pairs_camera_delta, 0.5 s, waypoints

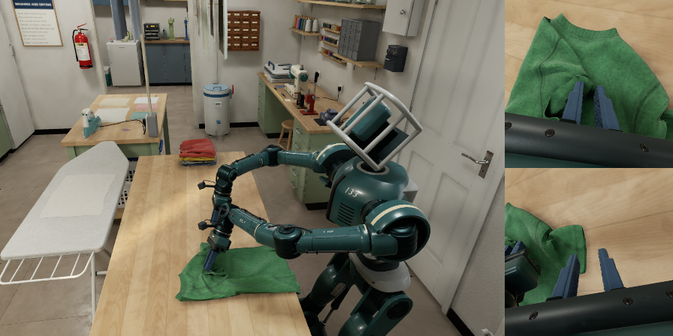R -155 216 1378, -28 94 20, -19 -26 95, 28. L -161 353 1239, -38 92 -7, -34 -7 94, 16. Base. Camera 1790, 2 -89 -46

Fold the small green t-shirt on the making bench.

R: position x=+1 y=-3 z=+1 rotation rx=-0.1 ry=-0.2 rz=+0.4 | L: position x=+18 y=-40 z=-4 rotation rx=+2.8 ry=+0.8 rz=-0.1 | base forward=+0 left=+0 turn_left=+0.0
